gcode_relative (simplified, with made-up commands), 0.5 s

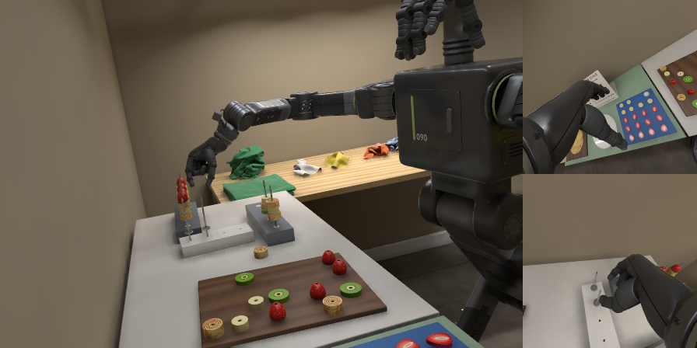R 549 -412 196, 29 29 -91, 76 -65 3, 22, tips 15 21 125, 15 73 125, 6 43 74, -10 40 66, -21 39 59. L 362 327 484, 0 0 -100, -100 1 0, 96, tips 15 12 123, 21 -106 124, 4 -106 125, -13 -107 122, -28 -104 102. Base. Camera 785 761 480, -33 -91 -23, -92 37 -13

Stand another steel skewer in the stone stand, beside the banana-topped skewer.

T1 G91 G1 X2.4 Y3.9 Z-14.7 A0.0 B0.0 C0.0 S21.5
